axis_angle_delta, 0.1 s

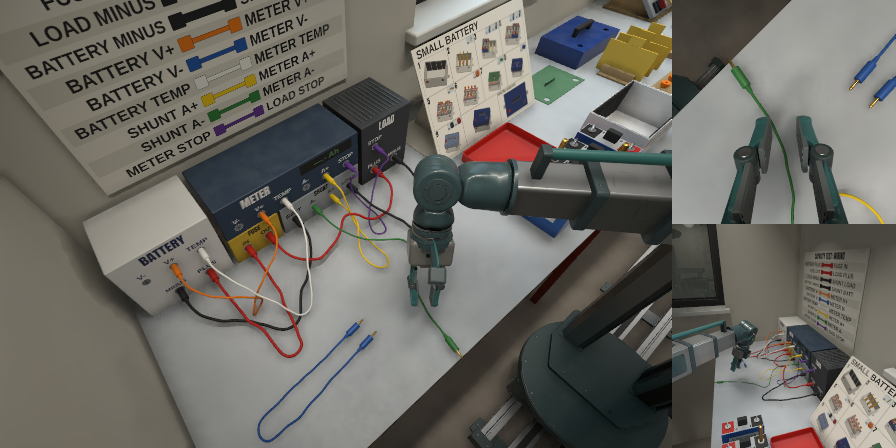R 510 -390 82, 25 29 -92, 76 -65 0, 23. Base. Camera 789 -233 700, -33 -51 -80, -79 61 -6

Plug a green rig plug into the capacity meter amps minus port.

position: -0.2 5.0 -1.3; rotation: 0.02 -0.01 1.00 21.5
base: 0.0 0.0 0.0
